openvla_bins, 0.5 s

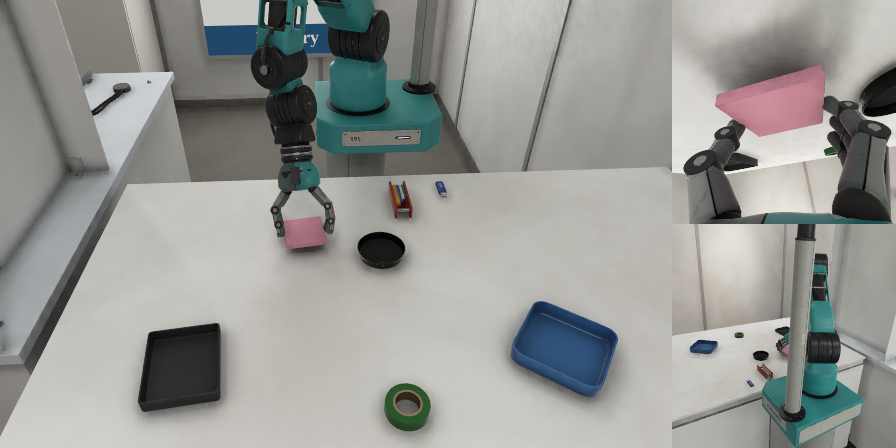R -61 7 957, 9 99 12, 99 -9 -7, 79, tips 0 -45 123, 19 40 124, 0 49 123, -19 49 123. Camera 635, 0 -79 -61

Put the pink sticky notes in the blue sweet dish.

128 118 120 128 128 128 155 128 128 128 128 128 128 128 128 128 128 128 128
